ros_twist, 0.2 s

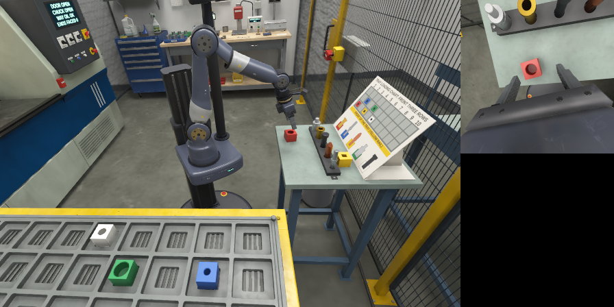R 209 409 116, 10 28 -95, 93 -36 0, 78. Base. Camera 945 -230 678, -73 31 -61, 44 89 -8

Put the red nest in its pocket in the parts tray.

twist: {linear: {x: -0.060, y: 0.070, z: -0.085}, angular: {x: 0.00, y: 0.00, z: 0.00}}
gripper: {position: 0.078}
cmd_vel: {linear: {x: 0.000, y: 0.000}, angular: {z: 0.00}}
